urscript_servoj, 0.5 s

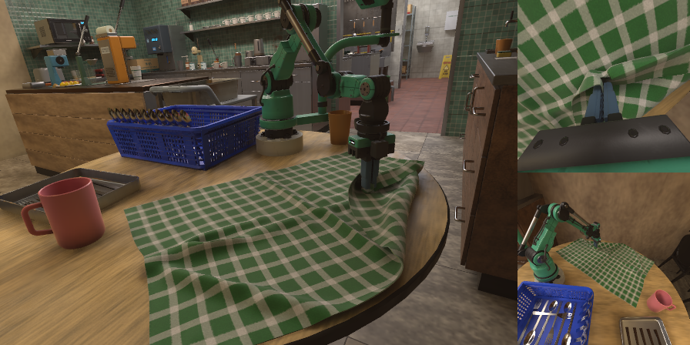R joints -11 45 134 0 90 11, 379 71 29, 0 0 -100, 0 100 0, 2. Camera 868 -243 278, -91 18 -36, 22 97 -8
servoj([-0.1879, 0.7832, 2.3312, -0.0030, 1.5738, 0.1901])
rq_move(249)

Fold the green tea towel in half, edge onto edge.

servoj([-0.1704, 0.6820, 2.2264, -0.0033, 1.5737, 0.1723])
rq_move(255)
